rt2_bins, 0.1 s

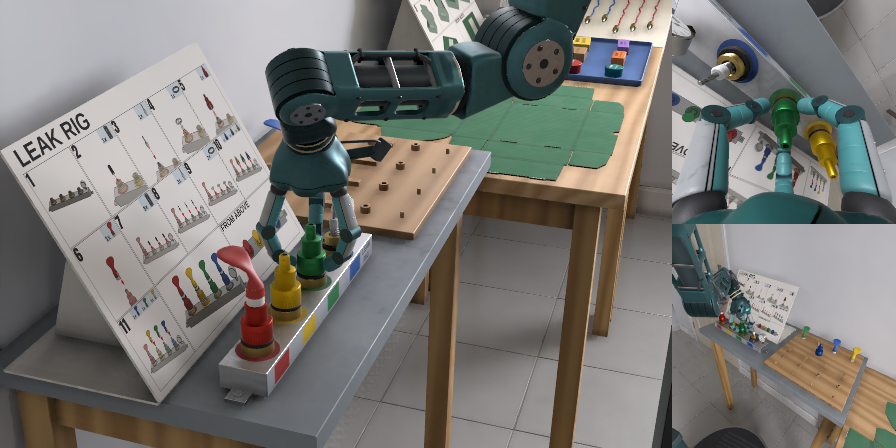R 420 112 55, 0 0 -100, -2 100 0, 38, tips 0 -27 152, 23 13 151, -24 14 151. Base. Camera 262 1167 605, 11 -90 -43, -99 -12 0

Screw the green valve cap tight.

0 128 128 128 129 128 145 185 128 128 128 128 128 128 127 128 128 128 128 128
